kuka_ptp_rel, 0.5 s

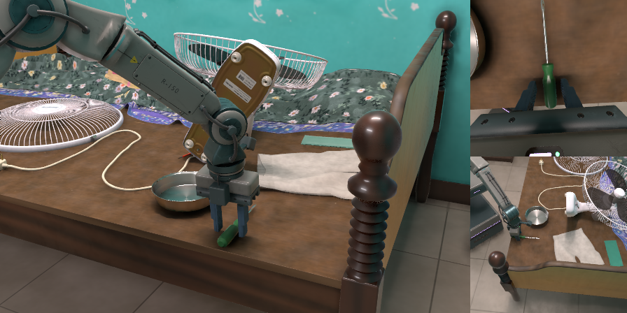R joints -22 50 -13 83 18 46 135, 653 154 502, 6 6 -100, 72 -69 0, 42. Torso joints 157. Camera 390 -649 1007, 30 87 -39, 94 -33 -2

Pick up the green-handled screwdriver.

PTP_REL {A1 31.60, A2 -2.24, A3 35.67, A4 18.25, A5 19.11, A6 -32.41, A7 -33.40}
